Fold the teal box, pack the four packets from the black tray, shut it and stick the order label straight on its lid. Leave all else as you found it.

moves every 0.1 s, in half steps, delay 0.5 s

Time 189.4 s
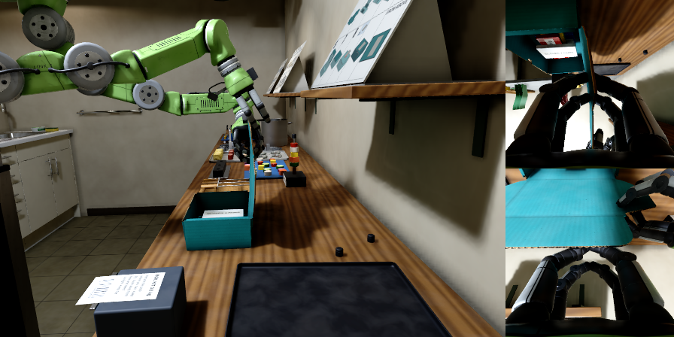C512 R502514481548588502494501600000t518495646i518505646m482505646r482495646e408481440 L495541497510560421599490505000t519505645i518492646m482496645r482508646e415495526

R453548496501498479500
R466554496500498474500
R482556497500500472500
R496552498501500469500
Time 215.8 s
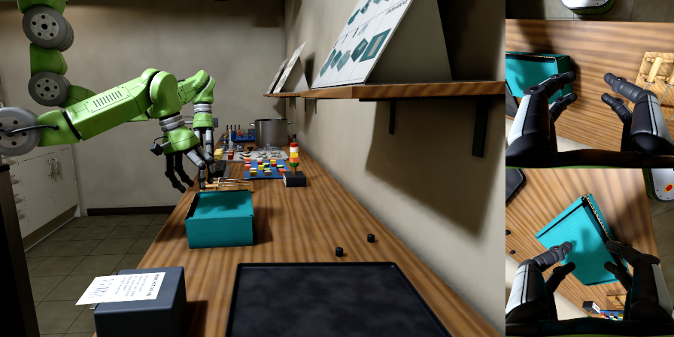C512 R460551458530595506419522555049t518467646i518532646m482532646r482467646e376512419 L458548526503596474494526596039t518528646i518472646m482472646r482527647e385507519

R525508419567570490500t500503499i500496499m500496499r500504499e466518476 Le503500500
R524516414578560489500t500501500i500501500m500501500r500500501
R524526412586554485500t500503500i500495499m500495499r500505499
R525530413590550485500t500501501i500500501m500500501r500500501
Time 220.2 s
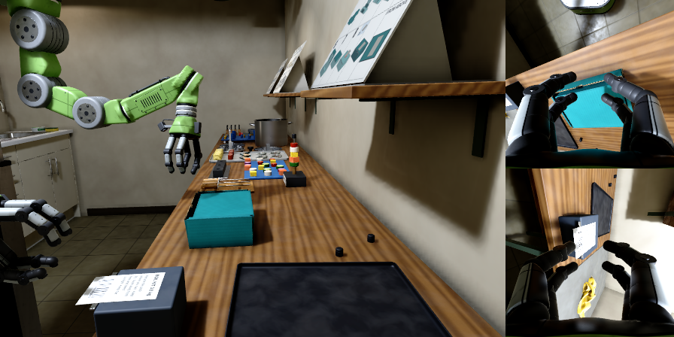C512 R421551366588547508547412505039t518472646i518528646m482528646r482472646e311521417 L447547484493596475534526590039t518528646i518472646m482472646r482527647e378507508

R544528501500502497500t500504500i500496500m500496500r500503500
R544512503t500501500i500501501m500501501r500499501
R528502503t500504499i500495499m500495499r500505499
Rt500501501i500499501m500499501r500501501
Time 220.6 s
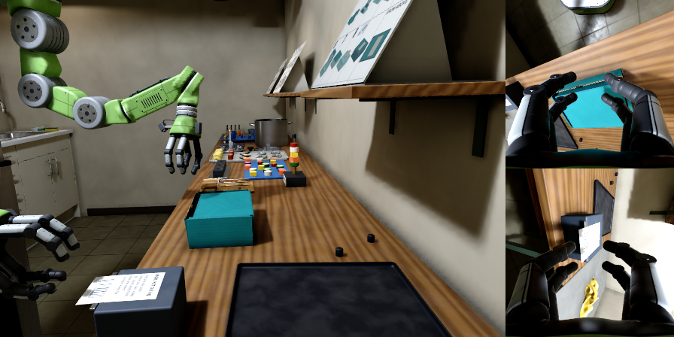C512 R424560366589544507544410504039t518472646i518527646m482527646r482473646e313523415 L447548484493596475534526590039t518528646i518472646m482472646r482527647e378507508

Rt500503499i500495499m500495499r500504499
Rt500507498i500490497m500490497r500510497
Rt500504501i500497501m500497501r500503501
Ri500499502m500499502r500501502
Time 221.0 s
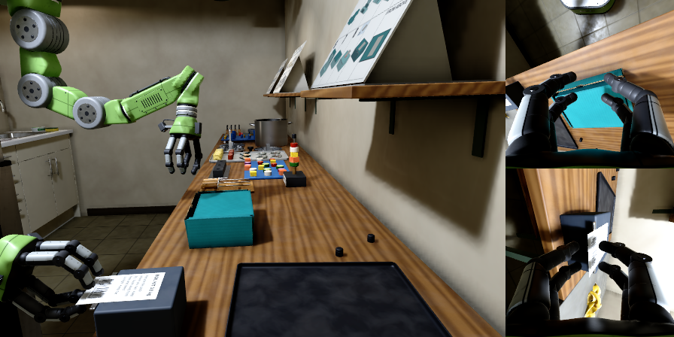C512 R435567366591541507541409503029t518477646i518522646m482522646r482477646e320524410 L448548484493596475534526590039t518528646i518472646m482472646r482527647e378507508

Rt500502501i500499502m500499502r500500502
Rt500505500i500496500m500496500r500504500
Rt500506500i500495500m500495500r500505500
Rt500505500i500495500m500495500r500505500
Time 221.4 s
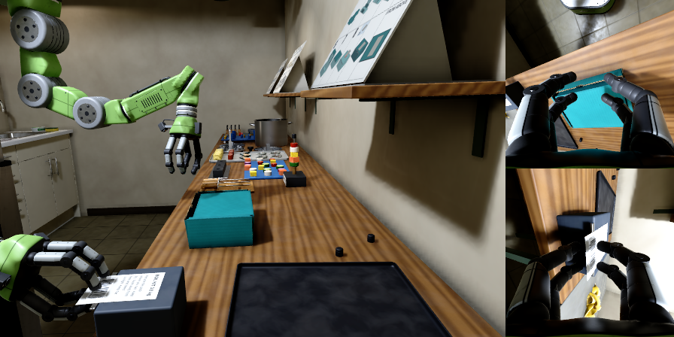C512 R435567366591542506542409503019t518482645i518516645m482516645r482483645e320524410 L447548484493596475534526590039t518528646i518472646m482472646r482527647e378507508

Rt500505500i500495500m500495500r500504500
Rt500505500i500495500m500495500r500505500
Rt500505500i500499500m500499500r500505500
Rr500505500
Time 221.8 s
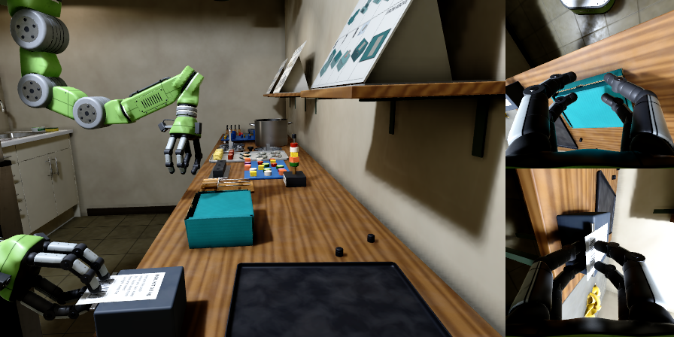C512 R435567366591542506542409503012t518486647i518514647m482514647r482485646e320524410 L448548484493596475534526590039t518528646i518472646m482472646r482527647e378507508

Rt500504498i500493497m500493497r500505498
Rt500508495i500484492m500484492r500510494
Rt500512493i500477489m500477489r500516491
Rt500512493i500479489m500479489r500516491
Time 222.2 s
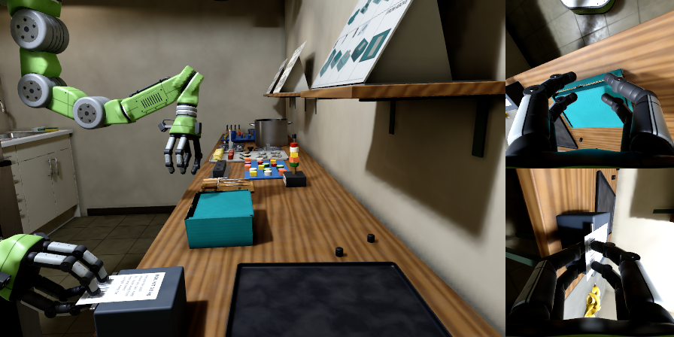C512 R435567366591542506541409503000t518493647i518509647m482509647r482492647e320524410 L447548484493596475534526590039t518528646i518472646m482472646r482527647e378507508

Ri500480490m500480490
hold
R496500501 L503498500502504499500t500498500i500503500m500502500r500497500
R500488500 L525496503508524488500m500503500e519496492
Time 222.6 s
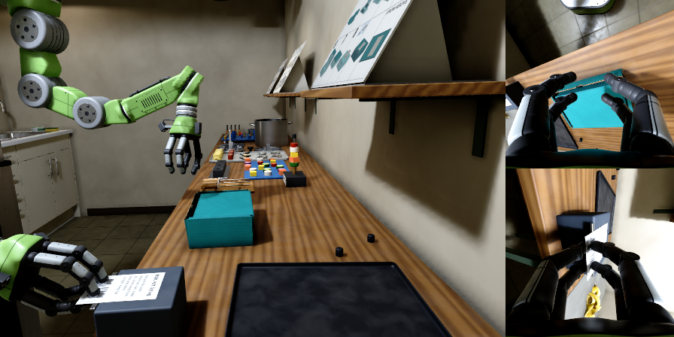C512 R435567366591542506541409503000t518494646i518508646m482508647r482494646e320524410 L447548484493596475534526590039t518528646i518472646m482472646r482527647e378507508

R502474499 L553494506515546478500t500492498i500512497m500512497r500488497e537498486
R499460498 L566492506520560471500t500496500i500504500m500504500r500496500
R493446498 L568492505522562470500t500494501i500504501m500503501r500496501
R487428500498500501500e491476507 L568490505522562470500t500498501i500502501m500502501r500498501
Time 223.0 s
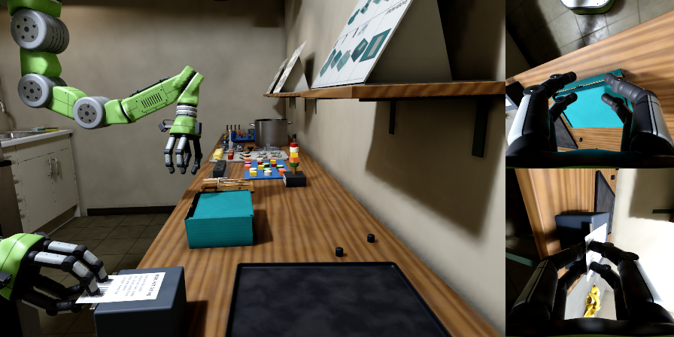C512 R435567366591541506541409503000t518495646i518507646m482507646r482495646e320524410 L448548484493596475534526590039t518528646i518472646m482472646r482527647e378507508

R488420507500500503500e489476509 L569488506523562468500t500495500i500504500m500506500r500496500e518506491
R495428529501500504500 L570486508522562467500t500495500i500505500m500505500r500495500
R506446556 L569490509522562470500i500504500m500504500r500495500
R524470588 L567492510522562470500t500496500i500504500m500504500r500496500
